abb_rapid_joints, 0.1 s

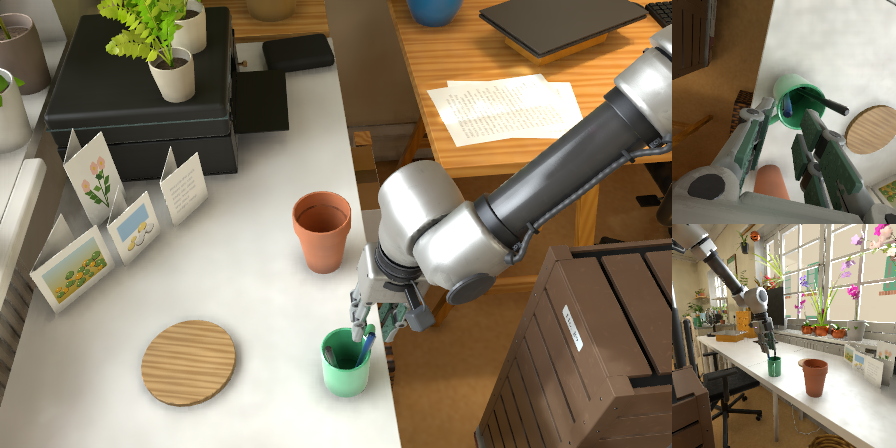R joints -99 37 99 -9 35 107, 250 556 158, 6 18 -98, 0 98 18, 31. Camera -195 641 871, 66 -5 -75, -10 -100 -1
MoveAbsJ [-99.2,36.6,98.6,-9.1,35.4,106.6], vmax, fine, tool0;
g_MoveTo 31.1;

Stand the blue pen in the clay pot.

MoveAbsJ [-99.0,38.2,98.1,-9.2,34.4,106.6], vmax, fine, tool0;
g_MoveTo 27.6;
